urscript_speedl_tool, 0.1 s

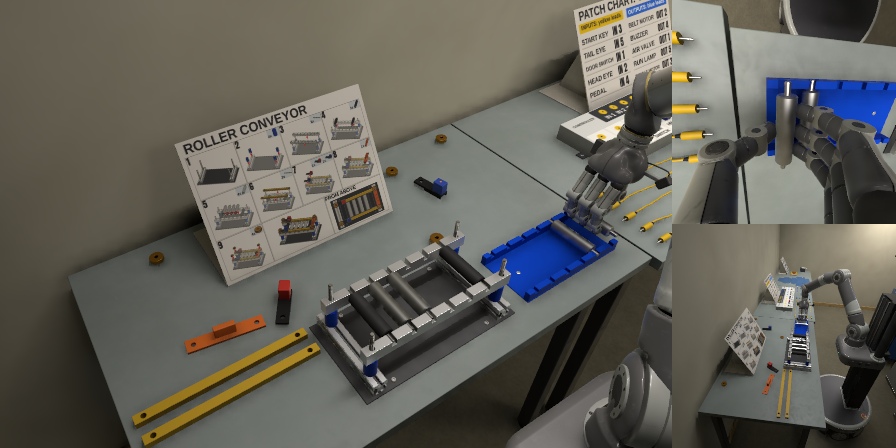R 541 776 870, -18 98 -11, -82 -21 -53, 20, tips 0 -21 175, 30 22 177, 0 22 177, -30 23 178. Base. Camera 1635, -1 67 74, 100 1 0

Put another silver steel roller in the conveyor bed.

speedl(in_tool([-0.009, 0.093, -0.047, 0.00, 0.00, 0.00]), a=5)
rq_move(246)
set_thumb([0.000, 0.000, 0.000])
set_index([0.000, 0.000, 0.000])
set_middle([0.000, 0.000, 0.000])
set_ring([0.000, 0.000, 0.000])
set_base([0.000, 0.000, 0.00])
